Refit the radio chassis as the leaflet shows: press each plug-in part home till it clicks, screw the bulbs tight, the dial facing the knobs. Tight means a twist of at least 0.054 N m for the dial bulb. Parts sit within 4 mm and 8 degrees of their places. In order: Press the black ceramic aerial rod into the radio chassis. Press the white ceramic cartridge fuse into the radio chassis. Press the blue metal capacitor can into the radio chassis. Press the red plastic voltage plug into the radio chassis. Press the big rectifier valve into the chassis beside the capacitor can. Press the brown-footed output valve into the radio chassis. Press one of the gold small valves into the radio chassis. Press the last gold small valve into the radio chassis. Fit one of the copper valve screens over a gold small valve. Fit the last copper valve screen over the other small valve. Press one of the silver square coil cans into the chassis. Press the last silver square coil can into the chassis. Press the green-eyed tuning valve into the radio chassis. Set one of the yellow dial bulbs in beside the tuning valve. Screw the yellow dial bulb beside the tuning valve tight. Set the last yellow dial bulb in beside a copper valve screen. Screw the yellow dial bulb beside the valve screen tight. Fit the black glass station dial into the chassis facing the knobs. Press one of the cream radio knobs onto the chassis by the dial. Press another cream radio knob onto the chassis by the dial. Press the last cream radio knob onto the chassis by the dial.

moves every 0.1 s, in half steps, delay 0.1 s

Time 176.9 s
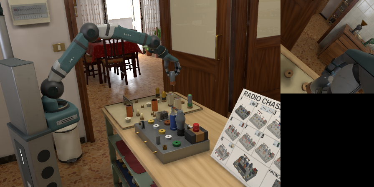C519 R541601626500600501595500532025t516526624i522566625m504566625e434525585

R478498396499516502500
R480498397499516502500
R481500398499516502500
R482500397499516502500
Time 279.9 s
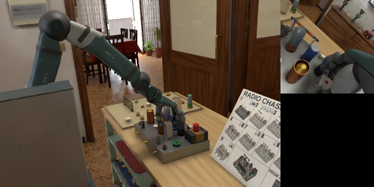C519 R522619504498600502593501536036t515521624i521573625m504572625e435510462

R500478500498498500500
R500472500
R500466502499498498500
R500462502499496498500
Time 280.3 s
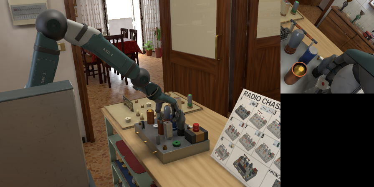C519 R522614504499600501593501537036t515521624i521573625m504572625e431509461

R500464500
R500470500498498500500
R500476500
R500484500
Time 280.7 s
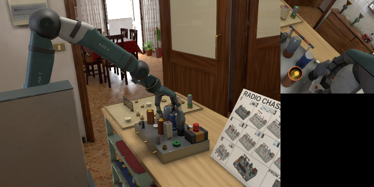C519 R522607504500600500592500539036t515521624i521573625m504572625e428508459

R502492500
hold
R500500500
hold
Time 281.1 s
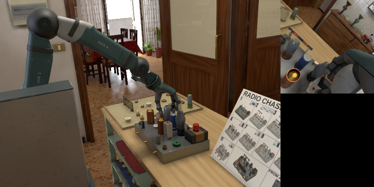C519 R522606504500600500592500539036t515521624i521573625m504572625e427507459

hold
B506500500
B516500500
B527500500
B537500499
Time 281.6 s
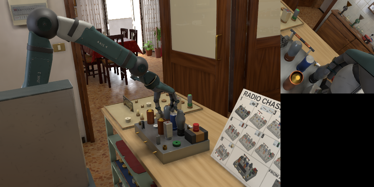C519 R519606510500600500592500539036t515521624i521573625m504572625e425507465

B547500499
B555500499
B560500499
B564500499
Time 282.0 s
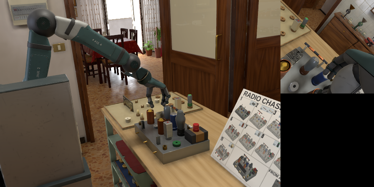C519 R511606530500600500592500539036t515521624i521573625m504572625e416507486

B566500499
B567500500
B564500500
B561500499
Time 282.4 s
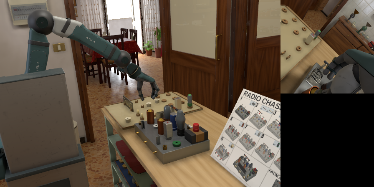C519 R500606557500600500592500539036t515521624i521573625m504572625e406507512

B555500499
B547500499
B537500500
B527500500
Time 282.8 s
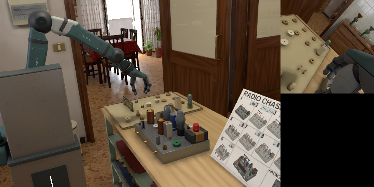C519 R493606576500600500592500539036t515521624i521573625m504572625e398507532

B517500500
hold
hold
hold
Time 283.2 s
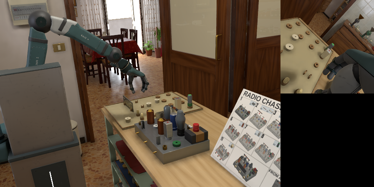C519 R491606579500600500592500538036t515521624i521573625m504572625e396507536

hold
hold
hold
R513502505t500497500i500503500m500503500
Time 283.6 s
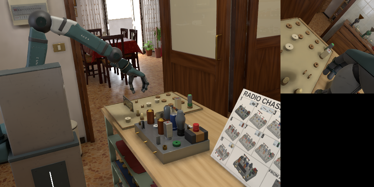C519 R491606579500600500592500539036t515521624i521573625m504572625e396507536

R528502513t500494500i500505500m500506500
R547506519i500505500
R559506527
R576508535
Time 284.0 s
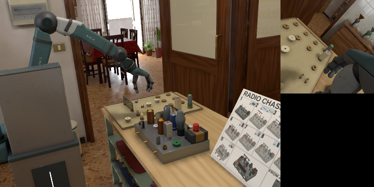C519 R500607583499600500592501539047t515516624i521578625m504578626e405510539

R587510541
R595512543
R595512543500498498500
R595512543
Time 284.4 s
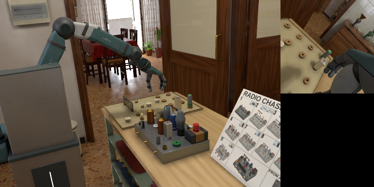C519 R520609592499600500592501539048t515515624i521578625m504578626e421520546

R595512543
R593514543
R587518541
R567532530
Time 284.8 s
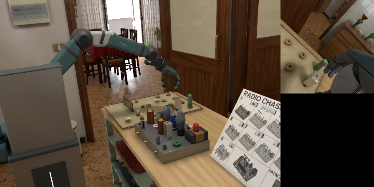C519 R540612601499600500592501539048t515515624i521578625m504578626e437535553

R545544519
R520544511
R505536505
R498520501
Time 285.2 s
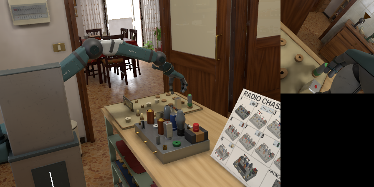C519 R546621604499600500592501539048t515515624i521578625m504578626e443544556

hold
R500500502500500500500
hold
R500500500
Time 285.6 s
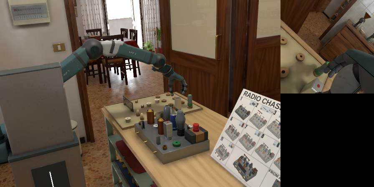C519 R546622604500600500592500539048t515515624i521578625m504578626e443544556

hold
R500506500
R500514500
R500518500
R500518500
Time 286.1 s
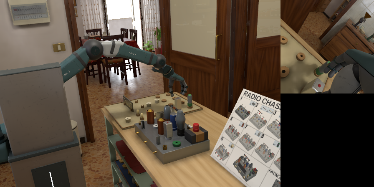C519 R546624604500600500592500539048t515515624i521578625m504578626e444544556

R500520500
R500520500
R500520500
R500516500
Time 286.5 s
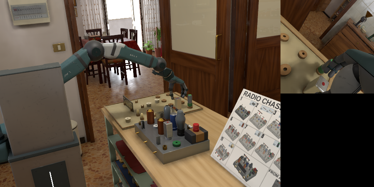C519 R546628604500600500592500539048t515515624i521578625m504578626e445546557

R500510500
hold
hold
hold
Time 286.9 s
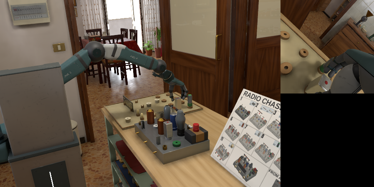C519 R546630604500600500592500539048t515515624i521578625m504578626e445547557

Rt500506500i500495500m500495500
hold
Rm500495500
Rt500504500i500496500m500494500
Rt500504500i500496500m500495500
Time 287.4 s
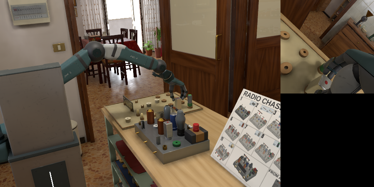C519 R546630604500600500592500539036t515521624i521573625m504572626e445547557

Ri500496500m500494500
Rt500504500i500496500m500494500
Rt500504500i500496500m500494500
Rt500499500i500496500m500500499
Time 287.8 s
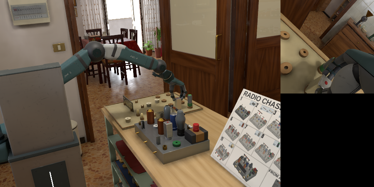C519 R546630604500600500592500539027t516524625i521568625m504566626e445547557

Ri500496500
Rt500507499i500498500m500496499
Rt501518496i500493498m500492499
Rt502527492i500487495m500490497
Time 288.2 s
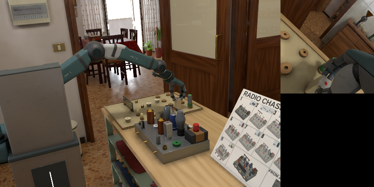C519 R546630604500600500592500539025t516525624i521566625m504565626e445547557

Rt502527491i499485495m501489496
Ri499484495m501488496
R498494500
R498482500
R498466500
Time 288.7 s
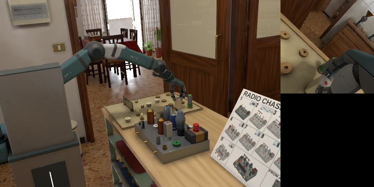C519 R546629604500600500592500539024t516526624i521566625m504565626e444546556

R498450501
R496434501
R494426499
R487420493
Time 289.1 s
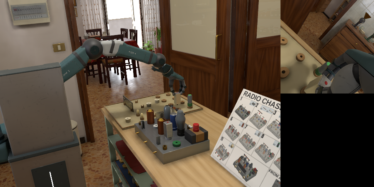C519 R545617604500600500592500539024t516526624i521566625m504565626e441541555

R474420488
R459430484
R446442477
R437456473
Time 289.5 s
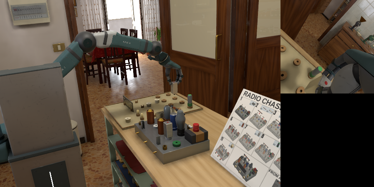C519 R538602601500600500592500539024t516526624i521566625m504565626e432529551

R427470468
R423484467
R422494467
R422498467
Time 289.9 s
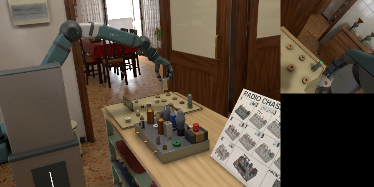C519 R523596595500600500592500539024t516526624i521566625m504565626e418517545

R422500465i500485495m500488494
R424500465
R424504463
R428504464
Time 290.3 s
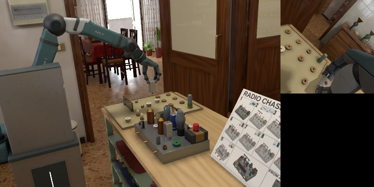C519 R506596587500600500592499539024t516526624i521565625m504565625e404510539

R437502471
R450500478
R465500483
R480500489
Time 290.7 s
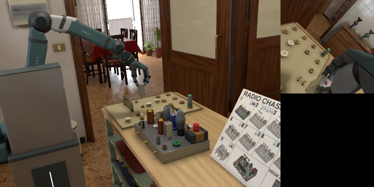C519 R493597581500600500592500539024t516526624i521565625m504565625e394507535

R493500496
hold
hold
hold
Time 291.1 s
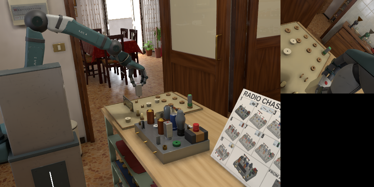C519 R492597580500600500592500539024t516526624i521565625m504565625e393507534

hold
B493500500
B480500500
B465500500
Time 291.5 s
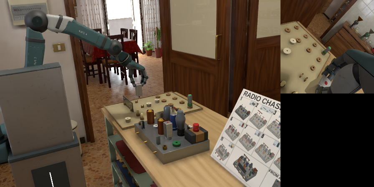C519 R493597578500600499592500539024t516526624i521565625m504565625e395507531

B454500500
B446500500
B441500500
B440500500
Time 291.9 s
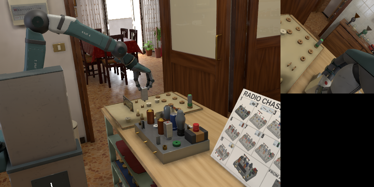C519 R501597556500600500592500539024t516526624i521565625m504565625e403507510

B442500500
B449500500
B459500500
B472500500
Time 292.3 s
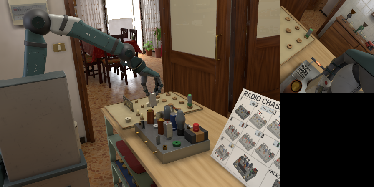C519 R510597535500600500592500539024t516526624i521565625m504565625e411507490

B486500500
hold
hold
hold
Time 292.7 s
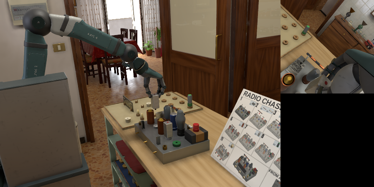C519 R511597533500600500592500539024t516526624i521565625m504565625e412507486

hold
R498518500
R498536501498498500500
R498542500
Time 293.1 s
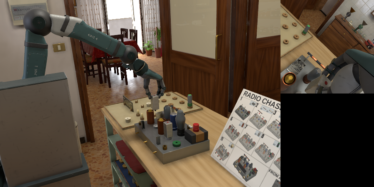C519 R511600533500600499592500540024t516526624i521565625m504565625e414507487

R498540500498498501500t500526492m501487495
R498536500
R500536500
R500534500
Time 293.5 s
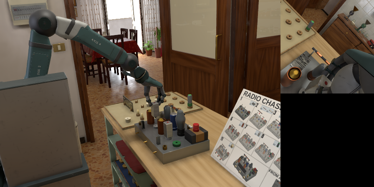C519 R510609532499600498591502541024t515526625i521565625m505565626e418508489

R502530500
R500526500
R500520500
R500512500
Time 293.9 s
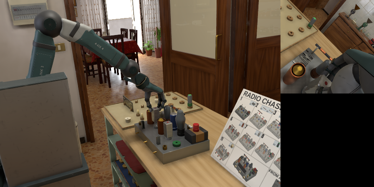C519 R511615532499600498591501541024t515526625i521565625m505565626e421509490

hold
Rt502527491
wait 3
R500502502
hold
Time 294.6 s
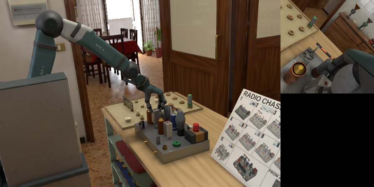C519 R511615533499600498591501541024t515526625i521565625m505565626e422509490

R500504500
R498504500
R500504500
R500504500
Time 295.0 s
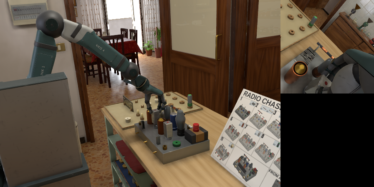C519 R510616533499600498591501541024t515526625i521565625m505565626e422509491

R502504500
R500504500t503526491i499486496m500487494
R500504500
R500504500
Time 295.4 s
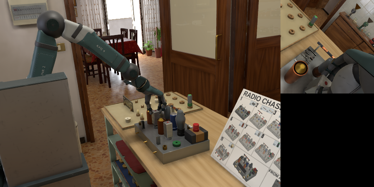C519 R511617533499600498591501541024t516526624i521565625m504564625e423510491

R500504500
R500504500
R500506500
R500506500
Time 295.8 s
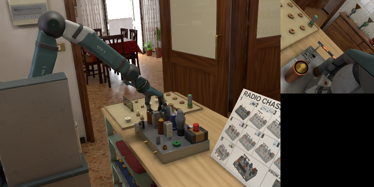C519 R511618533499600499591501541024t516526624i521565625m504564625e423510491

R500506500
R500506500
R500506500
R500506498
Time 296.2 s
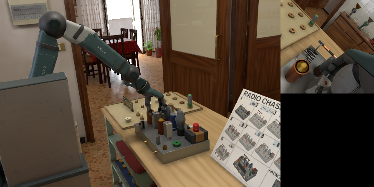C519 R511619533499600499591501541024t516526624i521565625m504564625e424510491

R500508500
R500500500
hold
hold
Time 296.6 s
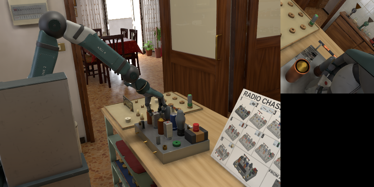C519 R511619533499600498591501541024t516526624i521565625m504564625e424510491

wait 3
Rt500516496i500491497m500492497
Rt500503500i500498500m500499500
Rt500498500i500502500m500502500
Rt500497500i500504500m500504500
Rt500494500i500507500m500508500
Rt499495500i500507500m500508500
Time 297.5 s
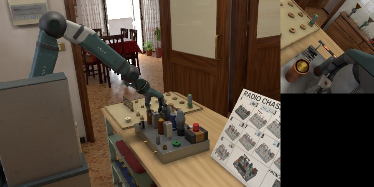C519 R511620533499600498591501541032t516522625i521570625m504569625e424510491

Rt499498500i500504500m500505500
hold
hold
Rt500501500
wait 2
R500492500
R498484500
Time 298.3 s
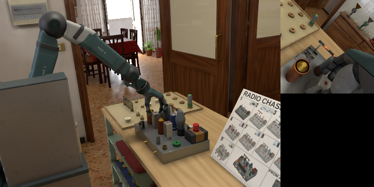C519 R511619533499600498591501541038t516520625i521574625m504574625e424510491

R498476500
R500470502
R501460502502502499500
R500456500
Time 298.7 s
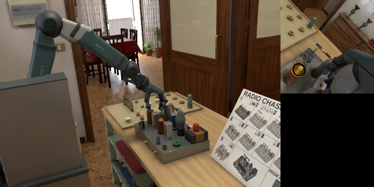C519 R511612533500600499592501540038t516520625i521574625m504574625e420509490

R500458500
R500466500
R500474500
R500482500
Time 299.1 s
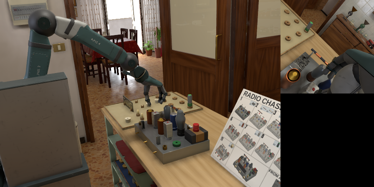C519 R511605533500600500592500540038t516520625i521574625m504574625e416507488

hold
R500498500
hold
hold
B504500500
